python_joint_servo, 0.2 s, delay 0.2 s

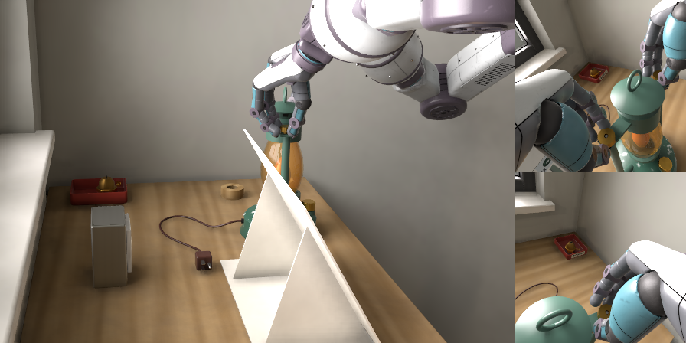R joints 33 51 -10 132 27 -103 83, 596 -365 260, 21 18 -96, 66 -75 0, 17, tips 13 39 152, 33 72 153, 10 80 155. L joints 111 21 -105 108 62 -45 72, 610 -207 257, -15 -23 -96, -83 56 0, 14, tips 19 -41 152, 34 -80 155, 9 -72 152. Torso joints 525. Base. Camera 823 1136 598, -11 -95 -30, -99 11 3
right.servo_j([0.570, 0.888, -0.174, 2.301, 0.466, -1.803, 1.452])
right.gripper.move(0.017)
right.move_thumb(0.013, 0.039, 0.152)
right.move_index(0.033, 0.072, 0.153)
right.move_middle(0.010, 0.080, 0.155)
left.servo_j([1.941, 0.368, -1.824, 1.885, 1.075, -0.785, 1.259])
left.gripper.move(0.014)
left.move_thumb(0.019, -0.041, 0.152)
left.move_index(0.034, -0.080, 0.155)
left.move_middle(0.009, -0.072, 0.152)
torso.move(0.525)
base.move(0.000, 0.000, 0.000)

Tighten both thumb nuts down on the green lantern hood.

right.servo_j([0.432, 1.015, -0.030, 2.249, 0.788, -1.436, 1.041])
right.gripper.move(0.036)
right.move_thumb(0.023, 0.029, 0.153)
right.move_index(0.034, 0.084, 0.154)
right.move_middle(0.009, 0.086, 0.155)
left.servo_j([1.911, 0.327, -1.786, 1.966, 0.859, -1.092, 1.743])
left.gripper.move(0.019)
left.move_thumb(0.020, -0.038, 0.152)
left.move_index(0.034, -0.083, 0.155)
left.move_middle(0.009, -0.076, 0.153)
